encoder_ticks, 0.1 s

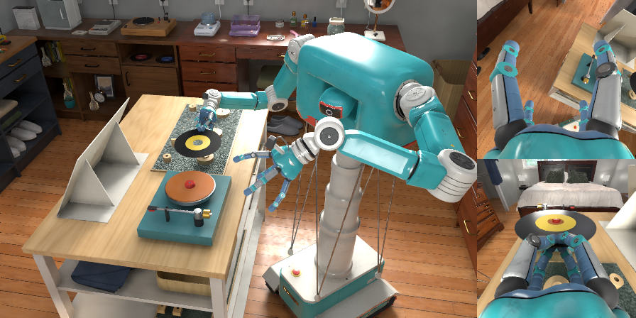R joints -2 28 18 99 106 -65 62, 446 -346 163, 63 77 -9, 51 -50 -71, 0, tips 0 -6 122, 6 0 122, 0 7 122, -7 0 122. L joints 64 69 -42 106 -109 58 -4, 593 259 374, 72 -35 -60, 24 -68 69, 126, tips 0 73 123, 73 0 123, 0 -73 123, -73 0 123. Torso joints 474. Base. Camera 1029 941 1026, -41 -71 -58, -86 52 -3
2021,2370,2249,3177,3260,1311,2758,0,0,-6,122,6,0,122,0,7,122,-7,0,122,2776,2836,1573,3250,807,2708,2002,126,0,73,123,73,0,123,0,-73,123,-73,0,123,474,0,0,2048

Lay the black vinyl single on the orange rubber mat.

2135,2378,2177,3097,3236,1296,2766,0,0,14,107,-26,-1,93,0,-22,99,21,-1,100,2776,2835,1573,3250,808,2708,2002,126,0,73,123,73,0,123,0,-73,123,-73,0,123,474,0,0,2048
